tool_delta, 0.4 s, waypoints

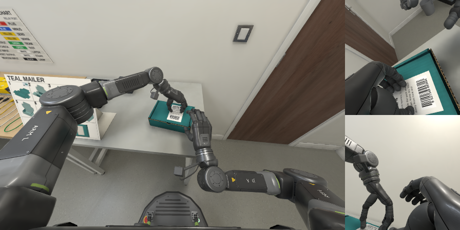R 64 376 303, -29 40 87, 15 -88 45, 60, tips 15 9 124, 21 84 125, 4 84 125, -13 85 122, -27 87 109. L 20 452 437, 1 100 1, -100 0 5, 38, tips 15 -20 124, 20 -74 125, 4 -73 125, -13 -75 122, -27 -77 110. Base. Camera 1383, 0 75 67, 100 0 0

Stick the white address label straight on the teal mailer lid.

R500500500500500500501t500501500i500500500m500500500r500500500l500500500 L511502504499501500501t500500500i500500500m500501500r500500500 B500500500
